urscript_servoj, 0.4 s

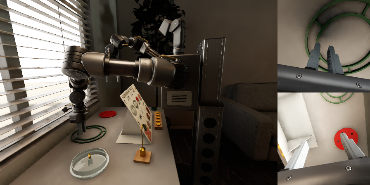R joints 128 9 -105 92 -68 39 81, 500 -25 313, -2 17 -99, 99 14 0, 70. L joints 102 26 -121 88 -64 12 -30, 575 247 49, 0 0 -100, -3 -100 0, 17. Torso joints 581. Base. Camera 65 822 410, 27 -94 -20, -96 -27 -3
servoj([2.2309, 0.1513, -1.8332, 1.6017, -1.1930, 0.6837, 1.4100]) # right
rq_move(93) # right
servoj([1.7866, 0.4519, -2.1202, 1.5432, -1.1190, 0.2030, -0.5185]) # left
rq_move(217) # left
set_torso([0.581])
set_base([0.000, 0.000, 0.0000])

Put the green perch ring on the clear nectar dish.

servoj([1.7953, 0.5363, -2.1360, 1.5396, -1.1322, 0.2081, -0.5462]) # left
